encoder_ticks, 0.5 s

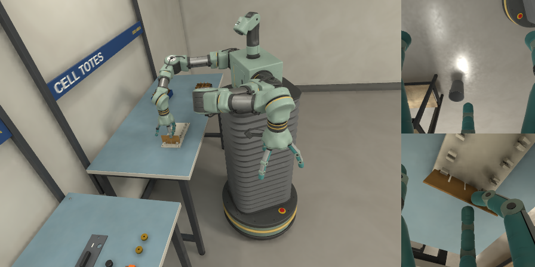R joints 95 17 -109 88 -110 87 70, 523 -59 77, -1 0 -100, -90 44 0, 60, tips 0 -87 145, 12 7 147, -12 6 146. L joints 107 19 68 110 26 124 93, 195 577 302, 0 0 -100, 0 -100 0, 142, tips 0 82 147, 71 -41 147, -71 -41 147. Torso joints 399. Base. Camera 515 1156 934, -11 -80 -59, -96 24 -14
3129,2245,809,3050,801,3035,2847,60,0,-87,145,12,7,147,-12,6,146,3267,2262,2816,3302,2342,3455,3106,142,0,82,147,71,-41,147,-71,-41,147,399,0,0,2048

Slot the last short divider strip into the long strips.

3119,2243,807,3045,796,3028,2848,60,0,-87,145,11,6,147,-12,6,146,3267,2262,2816,3302,2342,3455,3106,142,0,82,147,71,-41,147,-71,-41,147,399,0,0,2048
